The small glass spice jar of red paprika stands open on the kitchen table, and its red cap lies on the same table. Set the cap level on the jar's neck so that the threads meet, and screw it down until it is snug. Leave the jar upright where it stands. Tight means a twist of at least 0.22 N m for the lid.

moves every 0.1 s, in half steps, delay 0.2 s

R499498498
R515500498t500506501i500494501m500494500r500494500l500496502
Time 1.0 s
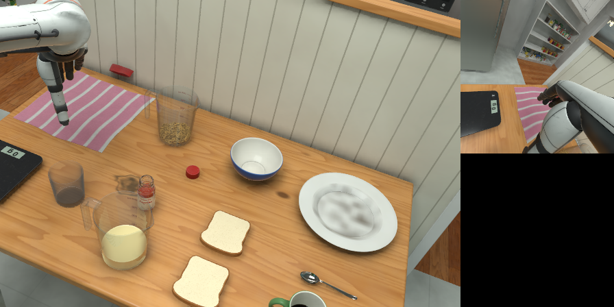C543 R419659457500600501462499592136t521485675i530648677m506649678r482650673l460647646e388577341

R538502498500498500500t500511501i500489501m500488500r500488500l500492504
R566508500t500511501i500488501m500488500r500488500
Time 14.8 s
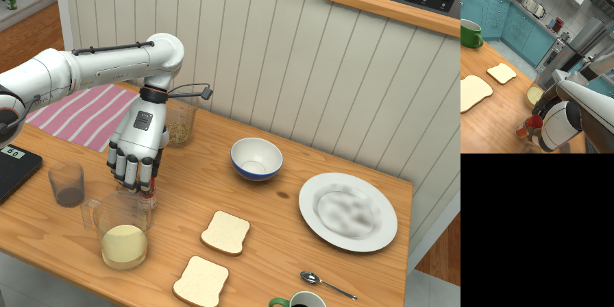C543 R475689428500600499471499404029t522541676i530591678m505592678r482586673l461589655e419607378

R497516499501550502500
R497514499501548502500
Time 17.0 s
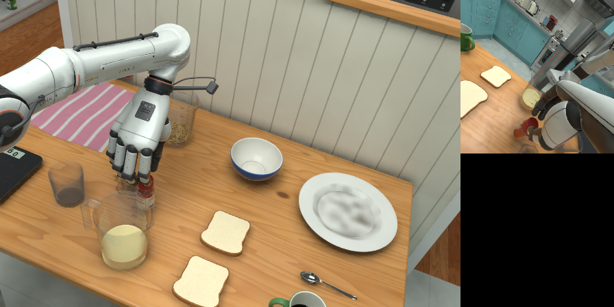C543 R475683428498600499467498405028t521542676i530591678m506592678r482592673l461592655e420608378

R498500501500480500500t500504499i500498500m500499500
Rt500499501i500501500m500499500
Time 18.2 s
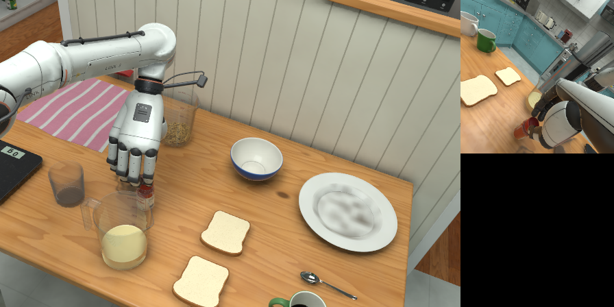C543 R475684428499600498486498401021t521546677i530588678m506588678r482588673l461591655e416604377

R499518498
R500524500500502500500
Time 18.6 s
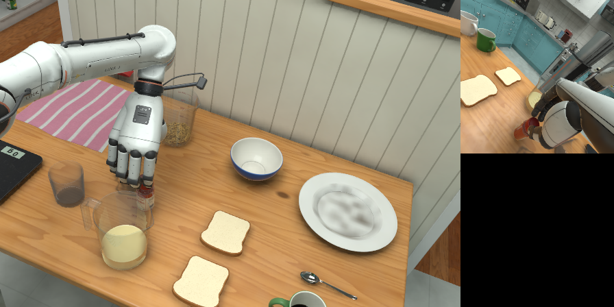C543 R475685428499600498486498401021t521545677i530588678m506586675r482588673l461591655e416604377

R497536499498526501500m500504504
R497538499498528501500t502504499i500499500m500505503
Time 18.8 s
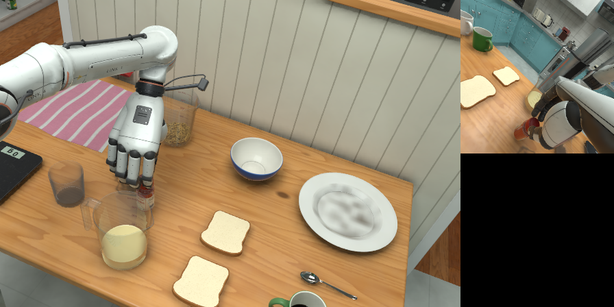C543 R475685428499600498482498402021t520545677i530588678m506586675r482588673l461591655e417605377

R497538499498530501500t503508499i500497500m500504503
R498538501497530502500t504512498i500495499m499503503
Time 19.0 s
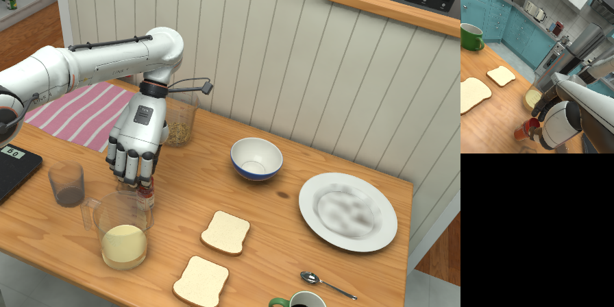C543 R475685427499600498471498404021t518544676i530588678m506586675r482588673l461591655e419607378

R497538499497530502500t505511498r500496500l500496500
R497540499497528502500t505506499i500498499m499502503
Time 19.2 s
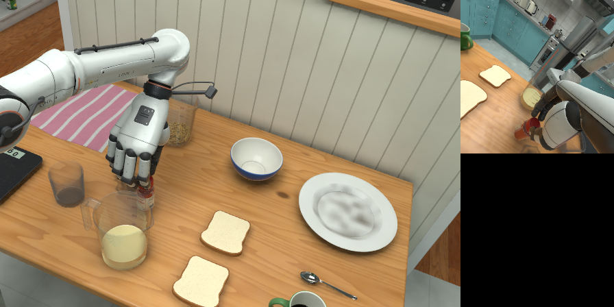C543 R475685427499600498463498407021t517545676i530587678m506587674r482588673l461591655e420608378

R496540498497528502500
R497538499497528502500
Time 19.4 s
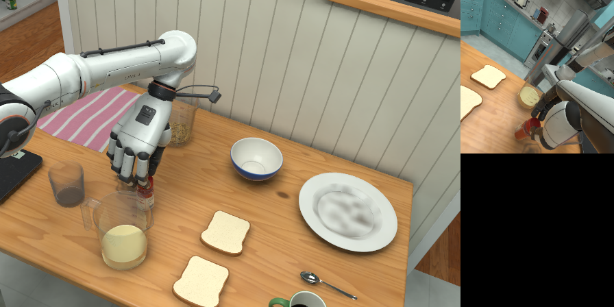C543 R476685427498600498453498412019t516546676i530586678m506587674r482588673l461590655e422610378

R497538499497530502500
R497538499496528500500
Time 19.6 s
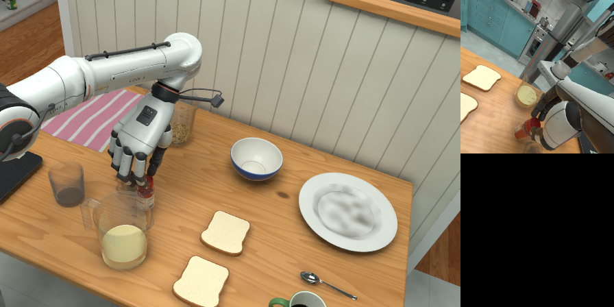C543 R476685427498600499443498418019t515545676i530585677m506587674r482585673l461587655e424611378

R500538500496518500500
Rt508507500r500504500l500504500
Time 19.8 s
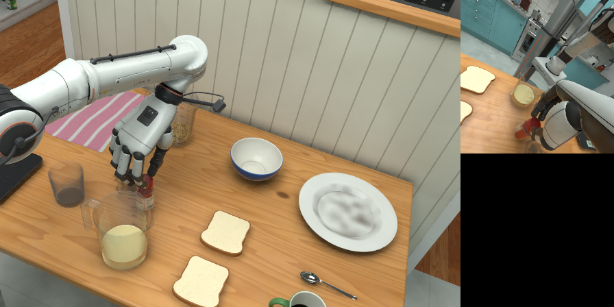C543 R476685426498600499435498424019t514546675i530585677m506587673r482585673l461587655e425611377

Rt508508499
Rt508509499i499498500
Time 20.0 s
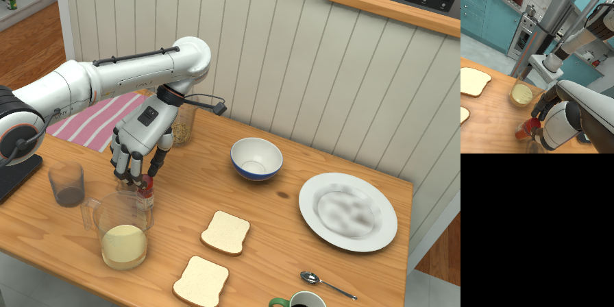C543 R476685426498600499431498428019t514546675i530585677m506587673r482585673l461587655e426612377

R500498500498500501500i499498499m500500502
R498492501498502501500t508505499i500499499m500501502r500501500l500502500
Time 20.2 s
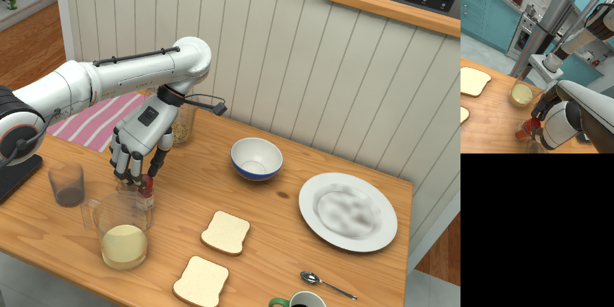C543 R476685426498600499431498427019t514546675i530586678m506587673r482588673l461591655e426612377

R498496501497504499500t504497500i500504500m500503502r500503500l500503500
Rt501490502i500506501m500504503r500504500l500504500
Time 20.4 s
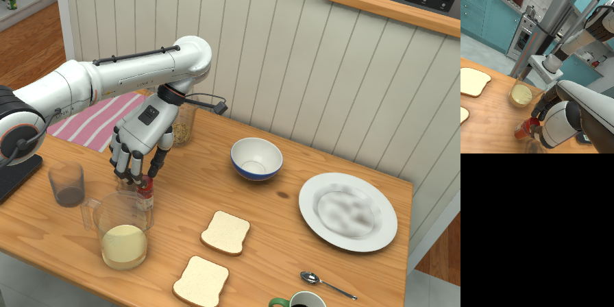C543 R476684426497600499431498427014t520551675i529585677m506588676r482588673l461591655e426612376

Rt500490502i500506501m500503502
Rt500494501m500503501
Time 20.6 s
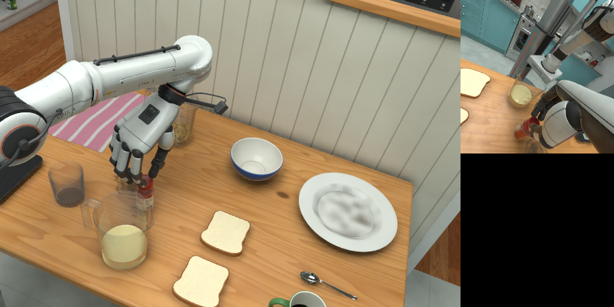C543 R476684427497600498430497428019t522549675i530587677m506590677r482590673l461593655e426612377

Rt500498500
hold
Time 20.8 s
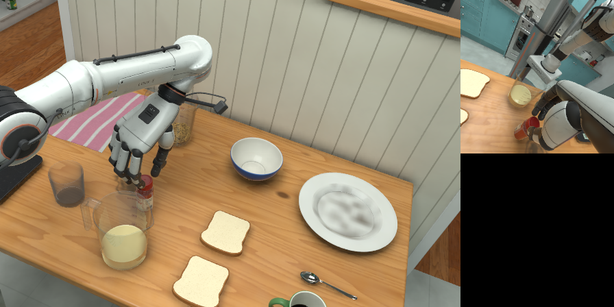C543 R476684426498600498430497428028t521542677i530591678m506591678r482592673l461595655e426612377

hold
R499500498m499502501
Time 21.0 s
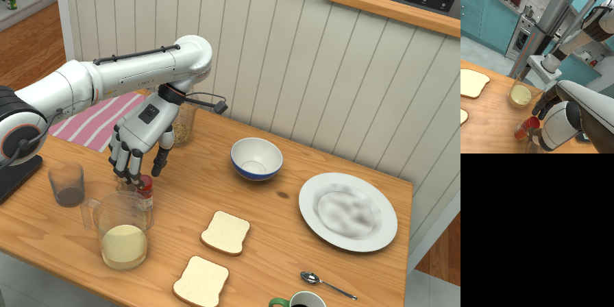C543 R476684426498600498430497428029t521541677i530592678m506592678r482592673l461595655e426612377

R499502498
hold
hold
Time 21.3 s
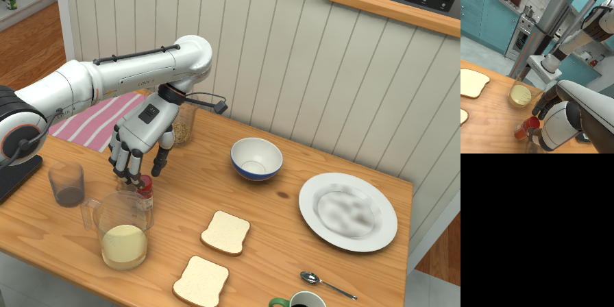C543 R476684426498600498430497428029t521541676i530592678m506592678r482592673l461595655e426612377

R499498498
R499486498m500502501e501488502
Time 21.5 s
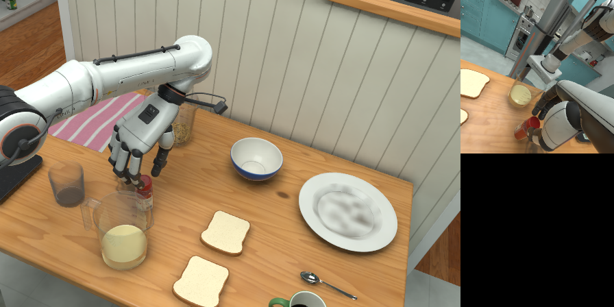C543 R476684426497600498430497428030t521541676i530592678m505592678r482592673l461595655e426612377

R500470500m501501501e501472502
R500454500m501499500e501460502
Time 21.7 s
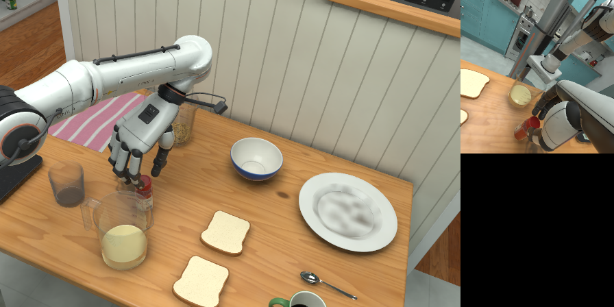C543 R476684426497600498430496428030t521541676i530592678m505593678r482593673l461595655e426612377

R499446498e499454498
R499446498m500499499e499452498
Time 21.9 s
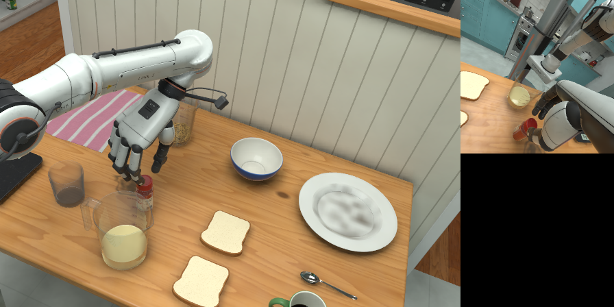C543 R476680426498600498430497428030t521541676i530592678m506594679r482592673l461595655e426609377

R499450498e500454500
R500456500e501458502
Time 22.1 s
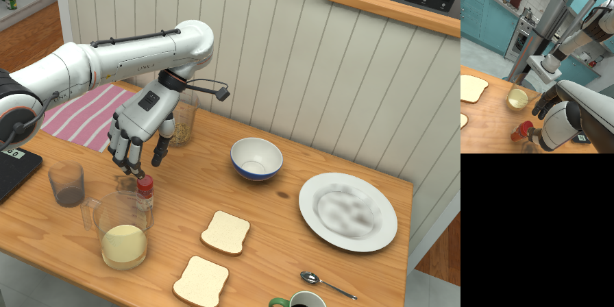C543 R476674426498600498430497428030t521541676i530592678m506593679r482593673l461595655e426604377

R499456498e501458502
R499460498e502460503
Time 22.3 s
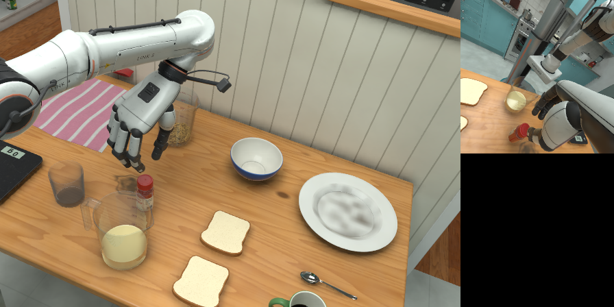C543 R476669426498600498430497428030t521541676i530592678m506592678r482593673l461595655e426599376

R499474498e502468503
hold
